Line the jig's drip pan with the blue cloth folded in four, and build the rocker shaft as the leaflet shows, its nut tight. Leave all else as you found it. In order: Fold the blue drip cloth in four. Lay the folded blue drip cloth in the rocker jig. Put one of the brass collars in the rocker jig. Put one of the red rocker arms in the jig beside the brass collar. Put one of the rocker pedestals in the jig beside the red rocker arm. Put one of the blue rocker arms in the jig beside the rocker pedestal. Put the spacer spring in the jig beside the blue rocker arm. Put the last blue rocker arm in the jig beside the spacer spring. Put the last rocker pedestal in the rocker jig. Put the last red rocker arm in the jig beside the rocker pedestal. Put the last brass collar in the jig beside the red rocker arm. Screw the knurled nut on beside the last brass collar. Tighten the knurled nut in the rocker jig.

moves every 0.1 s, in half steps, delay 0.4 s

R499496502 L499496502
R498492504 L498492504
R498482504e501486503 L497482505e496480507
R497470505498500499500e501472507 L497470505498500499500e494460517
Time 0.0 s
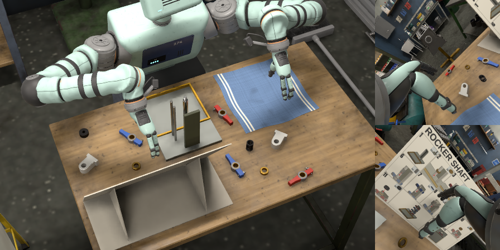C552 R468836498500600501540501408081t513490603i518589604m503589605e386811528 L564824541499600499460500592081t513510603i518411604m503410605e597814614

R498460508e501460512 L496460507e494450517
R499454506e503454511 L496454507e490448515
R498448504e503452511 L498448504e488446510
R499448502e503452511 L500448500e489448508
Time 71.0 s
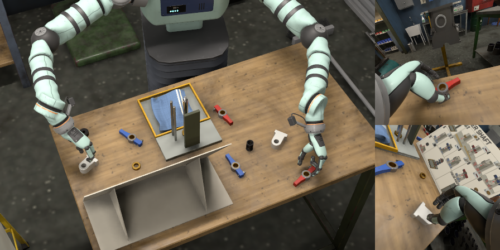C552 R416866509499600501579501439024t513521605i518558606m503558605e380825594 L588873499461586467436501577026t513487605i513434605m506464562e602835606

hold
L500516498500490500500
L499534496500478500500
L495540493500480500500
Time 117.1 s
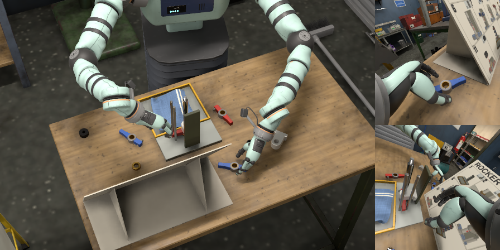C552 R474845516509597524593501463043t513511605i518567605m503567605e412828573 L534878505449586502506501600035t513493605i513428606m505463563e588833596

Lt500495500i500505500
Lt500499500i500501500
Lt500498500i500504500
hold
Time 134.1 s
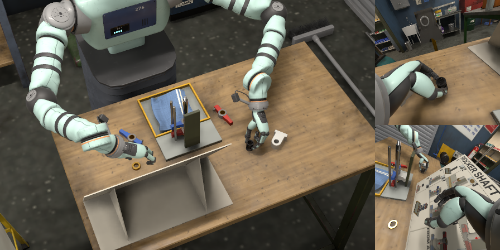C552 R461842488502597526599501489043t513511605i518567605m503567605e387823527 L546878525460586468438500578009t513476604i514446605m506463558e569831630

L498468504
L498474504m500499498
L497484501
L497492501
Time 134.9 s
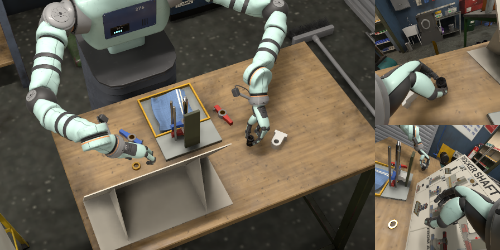C552 R461842488502597526599501489043t513511605i518567605m503567605e387823527 L546872526460586468438500578010t513476604i513446605m506462553e570828630

R481520562491464500500 L445430514500496500500
R477522574489456499500 L435420516
R476522582490454497500 L431414516500498500500
R476524585490454497500 L429414515500496500500
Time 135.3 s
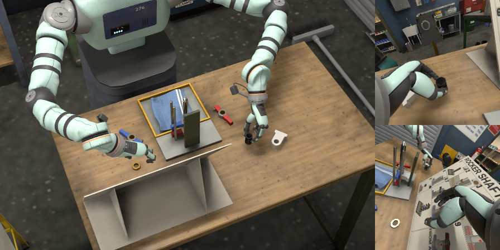C552 R460843491500597524600501495043t513511605i518567605m503567605e386824527 L544868526460586468438500578010t513476604i513446605m506462553e570827630

R476526585490452497500 L427414514
R475530582491452495500 L426414516500498500500
R477536578491452495500 L424420521500496500500
R480540573492452494500 L418428523
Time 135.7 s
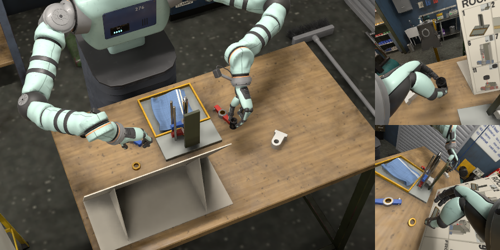C552 R456849507495599515596500527043t513511605i518567605m503567605e379831529 L530851530461586466435501576010t513476604i513446605m506462553e570820628

R481546562494454495500 L411440524503496499500
R481548553494460495500e497544519 L406454525
R487538538496470495500 L419470521500498500500
R492524523499480497500 L441484514500498500500
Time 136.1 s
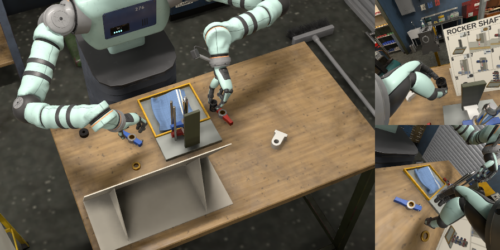C552 R451856524495600504581501559043t513511605i518567605m503567605e373837532 L514834533462586465433501574010t513476604i513446605m506462553e568810619

R496512512500490500500 L467496508
R500502504500496500500 L487502504
L496502503
hold
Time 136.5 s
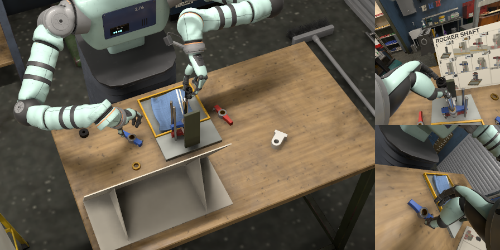C552 R448866534499600499562501578043t513511605i518567605m503567605e371846536 L496826538464586464431501573010t513476604i513446605m506462553e560800608

hold
hold
hold
hold
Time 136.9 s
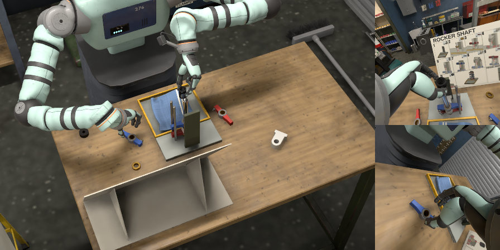C552 R448867535499600499560501580043t513511605i518567605m503567605e371847537 L493826538464586465431501572010t513476604i513446605m506462553e558799604

L503498504
hold
hold
L498496504
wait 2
L503498504498500504500
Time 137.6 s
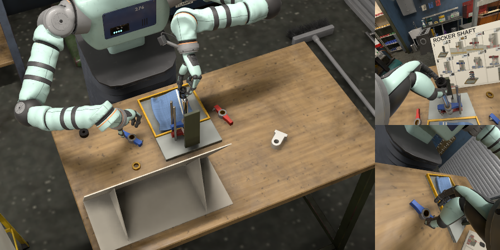C552 R448867535499600499560501580043t513511605i518567605m503567605e371847537 L493826538464586465431501573010t513476604i513446605m506462553e558799605

L507500504497500505500
L509504505495500504500
L506510505
L503516504
L499520502
L497524501
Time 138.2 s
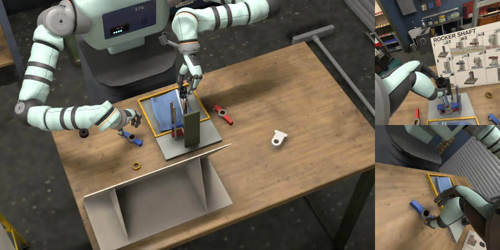C552 R448867535499600499560501580043t513511605i518567605m503567605e371847537 L493827539462585464431500573010t513476604i513446605m506462553e559800606

L498526504
L498534504
L499546502
L500558500
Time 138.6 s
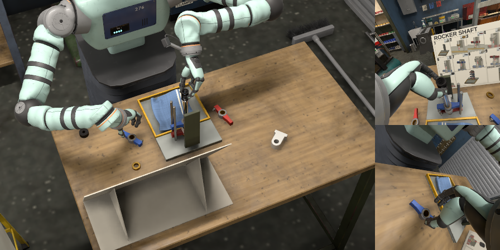C552 R448867535499600499560501580043t513511605i518567605m503567605e371847537 L494830539461584463431500573010t513476604i513446605m506462553e560803607

L502564501
L501566503
L500562504
L499544502
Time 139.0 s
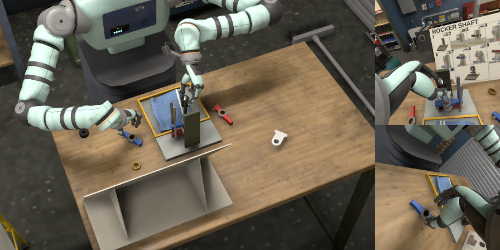C552 R448867535499600499560501580043t513511605i518567605m503567605e371847537 L494839539461584463431500573010t513476604i513446605m506462553e560809606

L497524501
L499510502
hold
hold
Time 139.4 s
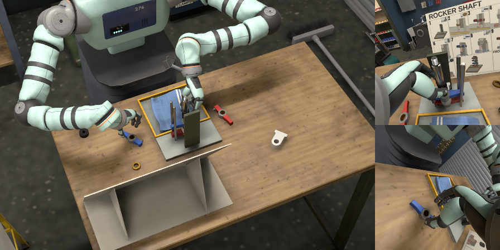C552 R448867535499600499560501580043t513511605i518567605m503567605e371847537 L495854539461584463431500573010t513476604i513446605m506462553e561820607

Rt500501500i500499500 Lt502493498i501507498
Rt500506499i500497499m500499500 Lt500498500i500503500
Rt500501500i500499500 Lt500501500i500499500
Lt500501500i500499500
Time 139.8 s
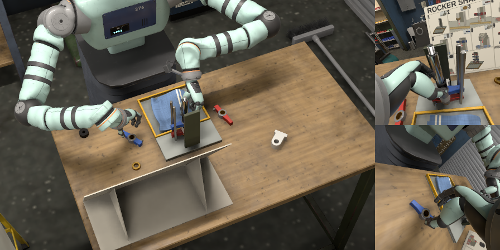C552 R448867535499600499560501580043t513511605i518567605m503567605e371847537 L494857539461584463431500573010t513476604i513446605m506462553e560822607

Lt500502500i500498500
Li500498500
Lt500502500
Lt500501500
R501500503 L500494504i500499500m500501504
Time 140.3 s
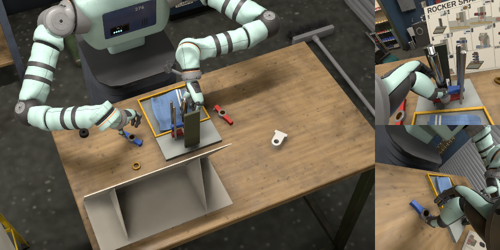C552 R448867535499600499560501580040t513513604i518566605m503566605e371847537 L494857538461584463431500573012t513478604i513444605m506462553e560822607

R503516504500502500500 L504482509i500498500m500500505
R506532505 L512468515t500501500m500500505
R505538503498502499500 L522462527m500500505e521464529
R504536502 L531460536m500501504
R503532504 L529466535
R501524503 L522478527m499501502
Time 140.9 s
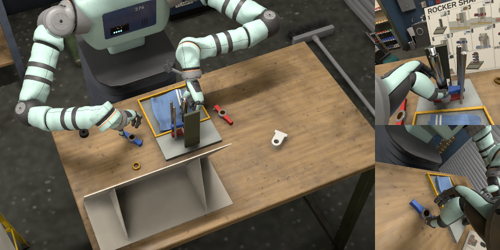C552 R448869535499600500560501580040t513513605i518566605m503566605e371848537 L495856539461584463431500573015t513480604i513442605m506463556e561821608

R500512500 L513488514
hold
R499498502 L499498502
hold
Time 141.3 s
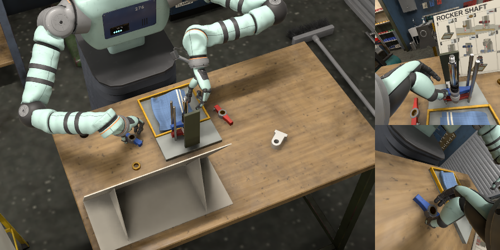C552 R449877535500600499561501579040t513513605i518566605m503566605e372853540 L501848545461584462431500573016t513480604i513441605m506463561e566814616

Rt500503500i500497500m500498500
Rt500505500i500495500m500496500
R499496502i500495500m500496500
Rt500505500i500495500m500496500
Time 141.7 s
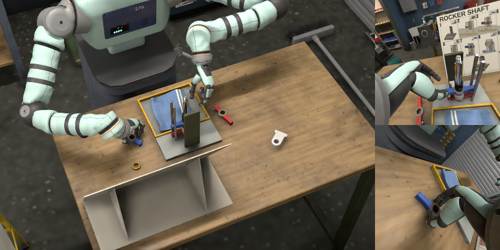C552 R449879535500600499561501579040t513513605i518566605m503566605e372854541 L503847547461584463431500573015t513480604i513441605m505464562e567813619

Rt500504500i500495500m500496500
Rt500504500i500495500m500496501
Rt500504500i500499500m500496501
Rt500500499m500495500
Rm500494500
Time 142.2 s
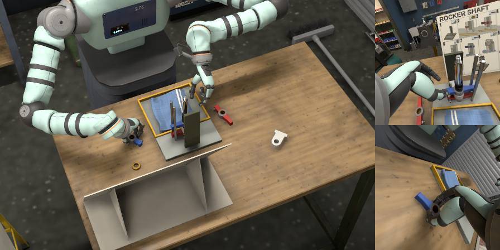C552 R449879535500600499561501579031t513517605i518560605m503562605e372854541 L503847547461584463431500573015t513480604i513441605m505464562e567813619

Rt500499500m500494500
Rt500506499i499496499m500499499
Rt501513498i499493498m500499498
Rt500511498m500500499
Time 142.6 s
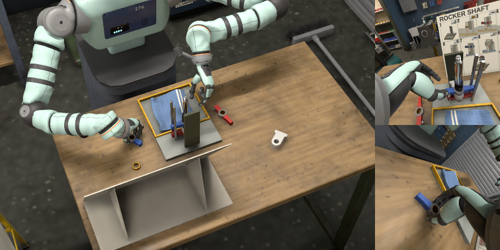C552 R449879535500600499561501579025t513520605i518559606m503557606e372854541 L503847547461584463431500573015t513480604i513441605m505464562e567813619

Rt500508498i500496499
Rt501508498i500494499m501498499
Rt501509498i500493499m501497499
hold
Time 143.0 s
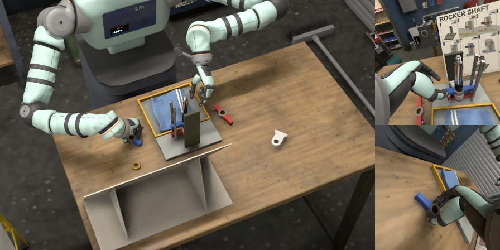C552 R449879535500600499561501579024t513520604i518557605m503555605e372854541 L503847547461584463431500573015t513480604i513441605m505464562e567813619

Rt501510498m500497499
hold
R498498499
Ri500492498
